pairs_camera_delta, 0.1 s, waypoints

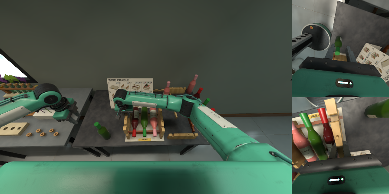R -138 135 697, 0 65 76, -100 1 -1, 18. L -397 124 556, 0 65 76, -10 -76 65, 37. Base. Head 0 49. Camera 826, 0 -65 -76

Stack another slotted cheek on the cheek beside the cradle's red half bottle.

R: position x=-1 y=+14 z=+16 rotation rx=+0.2 ry=+0.0 rz=+0.0 grip=-18 | L: position x=+0 y=+0 z=+0 | base forward=+0 left=+0 turn_left=+0.0 | head pan=+0.5 tilt=+0.5
